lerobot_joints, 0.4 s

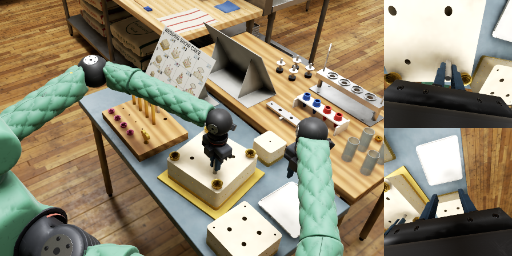R joints 111 76 -102 102 -84 97 -134, 701 -587 232, 1 0 -100, -35 -94 -1, 49. L joints 98 -1 -95 88 98 -85 67, 674 -303 152, 0 0 -100, -35 -94 0, 14. Torso joints 539. Base. Camera -151 -743 1151, 63 41 -66, 56 -83 1
{"right_j1.pos": 111.4, "right_j2.pos": 76.2, "right_j3.pos": -102.1, "right_j4.pos": 101.6, "right_j5.pos": -83.8, "right_j6.pos": 96.5, "right_j7.pos": -134.3, "right_grip.pos": 45, "left_j1.pos": 98.4, "left_j2.pos": -0.7, "left_j3.pos": -95.1, "left_j4.pos": 87.6, "left_j5.pos": 97.9, "left_j6.pos": -85.0, "left_j7.pos": 67.3, "left_grip.pos": 13, "t1.pos": 538.8, "forward.pos": 0.0, "left.pos": 0.0, "turn_left.pos": 0.0}

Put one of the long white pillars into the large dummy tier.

{"right_j1.pos": 111.4, "right_j2.pos": 76.2, "right_j3.pos": -102.1, "right_j4.pos": 101.6, "right_j5.pos": -83.8, "right_j6.pos": 96.6, "right_j7.pos": -134.3, "right_grip.pos": 45, "left_j1.pos": 98.3, "left_j2.pos": -0.8, "left_j3.pos": -95.2, "left_j4.pos": 87.6, "left_j5.pos": 97.9, "left_j6.pos": -85.1, "left_j7.pos": 67.2, "left_grip.pos": 36, "t1.pos": 538.7, "forward.pos": 0.0, "left.pos": 0.0, "turn_left.pos": 0.0}
